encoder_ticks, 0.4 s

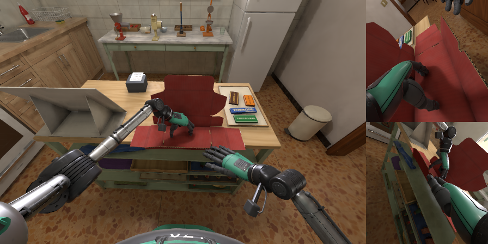R joints -27 32 -6 135 38 -55 -19, 314 -138 879, 13 10 -99, 73 66 16, 27, tips 55 104 74, 27 144 97, 4 148 107, -17 144 98, -41 124 84. L joints 43 15 -43 64 65 -65 -55, 532 28 836, 1 -1 -100, -24 97 -1, 79, tips 16 2 125, 24 -93 126, 7 -91 125, -10 -41 65, -21 -39 58. Torso joints 339. Base. Head 2 45. Camera 95 3 1395, 68 3 -73, 4 -100 0
1746,2414,1978,3590,2478,1426,1833,27,55,104,74,27,144,97,4,148,107,-17,144,98,-41,124,84,2539,2215,1560,2771,2791,1310,1423,79,16,2,125,24,-93,126,7,-91,125,-10,-41,65,-21,-39,58,339,0,0,2048,2073,2559

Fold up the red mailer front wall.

1773,2508,2153,3559,2667,1340,1835,29,55,104,75,27,144,96,4,153,102,-17,144,97,-40,123,84,2536,2207,1558,2743,2793,1320,1404,79,15,0,125,24,-93,126,6,-93,126,-10,-41,65,-21,-39,58,337,0,0,2048,2071,2559
